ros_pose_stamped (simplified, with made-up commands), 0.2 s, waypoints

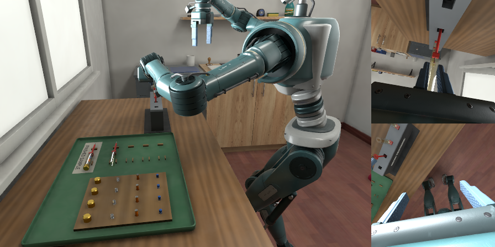R 417 -3 331, 0 0 -100, 0 -100 0, 110. L 518 205 183, 52 -69 -51, 80 60 0, 17. Base. Camera -187 1048 442, 51 -77 -38, -84 -55 0
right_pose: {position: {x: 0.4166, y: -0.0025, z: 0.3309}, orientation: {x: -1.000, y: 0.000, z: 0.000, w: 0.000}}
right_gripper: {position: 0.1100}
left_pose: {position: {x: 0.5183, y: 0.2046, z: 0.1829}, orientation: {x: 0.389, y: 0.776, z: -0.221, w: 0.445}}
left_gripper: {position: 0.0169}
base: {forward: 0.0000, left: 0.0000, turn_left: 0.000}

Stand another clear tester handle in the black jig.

left_pose: {position: {x: 0.5166, y: 0.2047, z: 0.1507}, orientation: {x: 0.388, y: 0.776, z: -0.222, w: 0.445}}
left_gripper: {position: 0.0000}
base: {forward: -0.0003, left: -0.0002, turn_left: 0.000}
